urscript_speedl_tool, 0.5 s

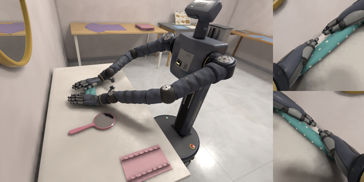R -303 619 820, -40 86 -33, -70 -52 -49, 30, tips 56 103 75, 27 143 97, 4 153 102, -17 145 97, -40 123 85. L -282 622 693, -50 86 10, 86 51 -2, 29, tips 56 -104 74, 27 -144 97, 4 -153 102, -17 -145 97, -40 -123 85. Base. Camera 1382, 4 57 82, 100 -8 0

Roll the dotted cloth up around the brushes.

speedl(in_tool([0.002, 0.022, -0.050, 0.00, 0.00, 0.00]), a=5) # right
rq_move(175) # right
set_thumb([0.000, 0.002, 0.000]) # right
set_index([0.000, 0.000, 0.000]) # right
set_middle([0.000, 0.000, 0.000]) # right
set_ring([0.000, 0.000, 0.000]) # right
set_little([0.000, 0.000, 0.000]) # right
speedl(in_tool([0.004, -0.023, -0.055, 0.02, 0.01, 0.00]), a=5) # left
rq_move(176) # left
set_thumb([-0.003, 0.000, -0.001]) # left
set_index([0.000, 0.000, 0.000]) # left
set_middle([0.000, 0.000, 0.000]) # left
set_ring([0.000, 0.000, 0.000]) # left
set_little([0.000, 0.000, 0.000]) # left
set_base([0.000, 0.000, 0.000])
